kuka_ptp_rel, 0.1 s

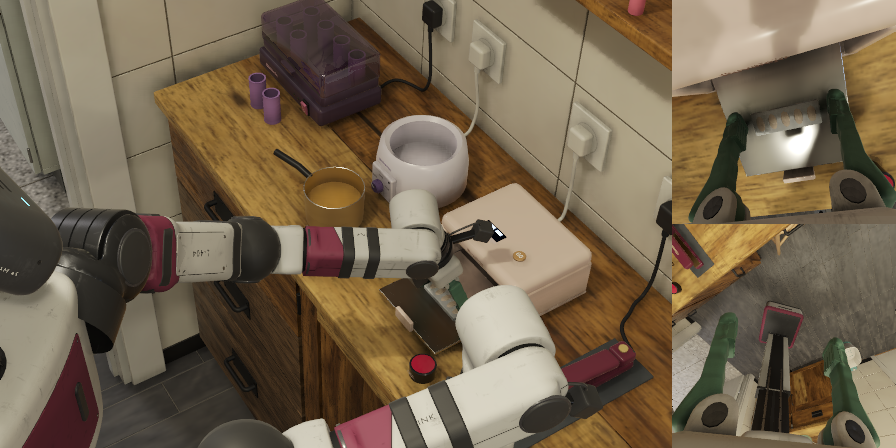R joints 108 -6 6 -156 105 -150, 510 93 371, 0 0 -100, 0 -100 0, 100. L joints 15 47 58 37 -64 29, 409 619 28, 24 24 -94, 71 -70 0, 93. Torso joints 830. Camera 521 -516 1305, -17 69 -71, 97 24 -1

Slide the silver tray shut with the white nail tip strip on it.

R: PTP_REL {A1 -0.01, A2 -0.02, A3 0.14, A4 0.00, A5 0.16, A6 0.07}
L: PTP_REL {A1 -2.73, A2 0.95, A3 5.04, A4 0.48, A5 -1.67, A6 2.45}
